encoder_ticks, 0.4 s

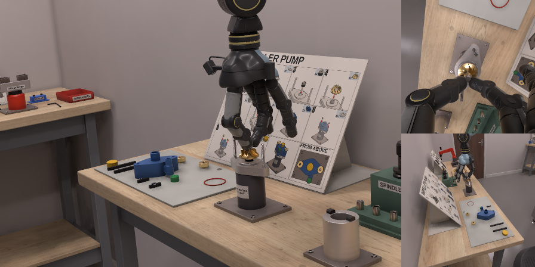R joints 60 61 40 83 135 -52 144, 688 -459 1000, 0 0 -100, 88 48 0, 2, tips 0 -14 174, 30 94 176, 0 11 176, -30 95 176. Torso joints 681. Base. Camera 227 -1651 1334, 28 93 -24, 95 -31 -8
2732,2742,2500,2990,3586,1452,3686,2,0,-14,174,30,94,176,0,11,176,-30,95,176,681,0,0,2048

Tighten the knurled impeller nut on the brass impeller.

2728,2739,2491,2999,3594,1458,3725,0,0,0,168,30,96,175,0,-13,164,-30,96,176,680,0,0,2048
